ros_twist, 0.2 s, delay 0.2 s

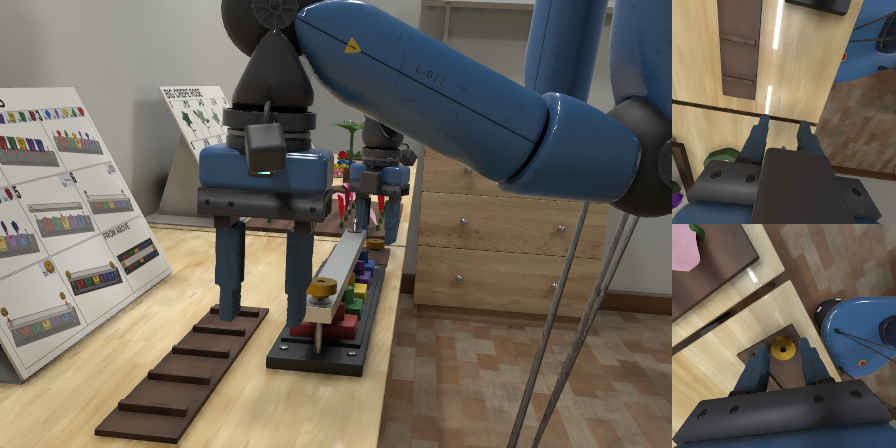R 336 -443 753, 0 0 -100, -94 34 0, 43. L 380 288 840, 0 0 -100, -100 0 0, 42. Camera 264 846 1016, 11 -98 -19, -99 -12 5

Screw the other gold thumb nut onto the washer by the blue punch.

right_twist: {linear: {x: -0.001, y: -0.002, z: -0.020}, angular: {x: 0.00, y: 0.00, z: 0.00}}
right_gripper: {position: 0.043}
left_twist: {linear: {x: 0.000, y: 0.000, z: 0.000}, angular: {x: 0.00, y: 0.00, z: 0.00}}
left_gripper: {position: 0.042}
